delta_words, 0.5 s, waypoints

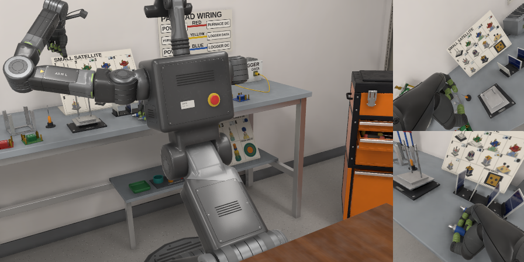R -267 542 1719, -32 91 -25, -62 0 79, 7, tips 18 29 107, 18 59 108, 6 43 73, -10 40 66, -21 39 60. L -547 229 1607, 1 100 0, 45 0 -89, 18, tips 17 -24 107, 17 -70 108, 6 -43 74, -10 -40 66, -22 -39 60. Base. Camera 1341, -1 33 94, 100 4 0

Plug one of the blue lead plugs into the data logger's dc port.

R down 2 near 1 tipaway 0 close 7t501518491i503483490m500500497r500500497l501500497 L right 0 open 1t500501500m501500500r500500500l500500500 B500500500
